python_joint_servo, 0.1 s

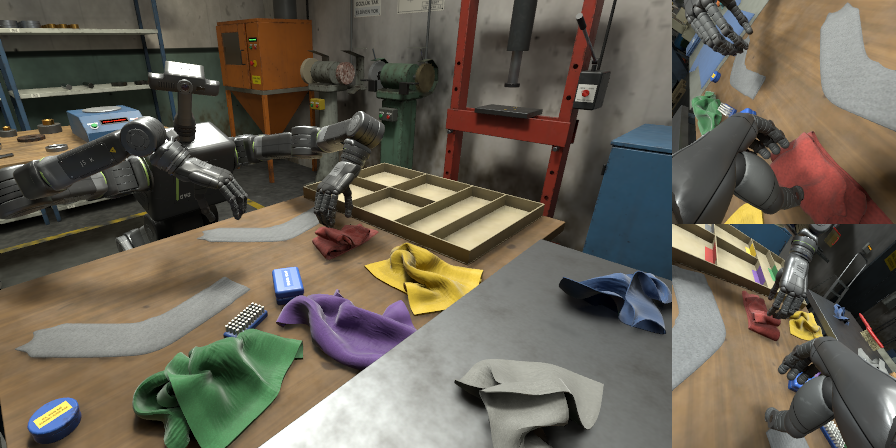R joints 130 51 -83 97 106 -65 0, 590 -153 934, 9 10 -99, 63 76 14, 45, tips 15 16 124, 21 77 126, 4 77 126, -13 78 122, -28 80 109. L joints 122 6 -74 22 110 -99 -82, 699 89 879, 11 6 -99, 23 97 8, 51, tips 15 -14 125, 21 -80 125, 4 -80 126, -13 -81 122, -28 -83 110. Torso joints 79. Base. Camera 1329 -550 1272, -64 65 -42, 72 70 -2
right.servo_j([2.274, 0.889, -1.451, 1.697, 1.848, -1.135, -0.005])
right.gripper.move(0.045)
right.move_thumb(0.015, 0.016, 0.124)
right.move_index(0.021, 0.077, 0.126)
right.move_middle(0.004, 0.077, 0.126)
right.move_ring(-0.013, 0.078, 0.122)
right.move_little(-0.028, 0.080, 0.109)
left.servo_j([2.131, 0.101, -1.288, 0.383, 1.928, -1.726, -1.430])
left.gripper.move(0.051)
left.move_thumb(0.015, -0.014, 0.125)
left.move_index(0.021, -0.080, 0.125)
left.move_middle(0.004, -0.080, 0.126)
left.move_ring(-0.013, -0.081, 0.122)
left.move_little(-0.028, -0.083, 0.110)
torso.move(0.079)
base.move(0.000, 0.000, 0.000)

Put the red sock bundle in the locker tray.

right.gripper.move(0.046)
right.move_thumb(0.015, 0.017, 0.125)
right.move_middle(0.004, 0.076, 0.125)
right.move_ring(-0.012, 0.078, 0.122)
right.move_little(-0.028, 0.079, 0.109)
left.servo_j([2.131, 0.033, -1.292, 0.321, 1.905, -1.724, -1.483])
left.gripper.move(0.073)
left.move_thumb(0.015, 0.000, 0.125)
left.move_index(0.021, -0.093, 0.125)
left.move_middle(0.004, -0.093, 0.126)
left.move_ring(-0.013, -0.093, 0.122)
left.move_little(-0.028, -0.094, 0.108)
